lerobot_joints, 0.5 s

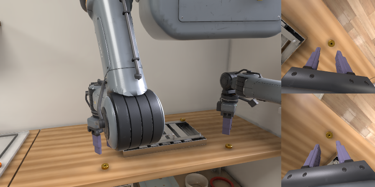R joints -34 -3 4 125 -12 -92 -42, 239 -241 82, 0 1 -100, -76 65 0, 46. L joints -38 -6 8 127 -7 -89 35, 215 272 80, 0 0 -100, -62 78 0, 46. Torso joints 728. Base. Camera -473 260 458, 95 -18 -26, -19 -98 -3
{"right_j1.pos": -33.5, "right_j2.pos": -3.1, "right_j3.pos": 3.5, "right_j4.pos": 125.2, "right_j5.pos": -12.3, "right_j6.pos": -91.6, "right_j7.pos": -42.0, "right_grip.pos": 49, "left_j1.pos": -37.6, "left_j2.pos": -6.2, "left_j3.pos": 8.5, "left_j4.pos": 127.3, "left_j5.pos": -7.0, "left_j6.pos": -89.0, "left_j7.pos": 35.1, "left_grip.pos": 49, "t1.pos": 728.3, "forward.pos": 0.0, "left.pos": 0.0, "turn_left.pos": 0.0}

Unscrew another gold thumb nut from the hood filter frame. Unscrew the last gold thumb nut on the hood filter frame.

{"right_j1.pos": -20.9, "right_j2.pos": 5.4, "right_j3.pos": -10.7, "right_j4.pos": 118.8, "right_j5.pos": 10.8, "right_j6.pos": -97.4, "right_j7.pos": 14.4, "right_grip.pos": 49, "left_j1.pos": -24.0, "left_j2.pos": -7.8, "left_j3.pos": 10.5, "left_j4.pos": 120.8, "left_j5.pos": -27.5, "left_j6.pos": -96.4, "left_j7.pos": -10.0, "left_grip.pos": 49, "t1.pos": 728.4, "forward.pos": 0.1, "left.pos": 0.1, "turn_left.pos": 0.0}
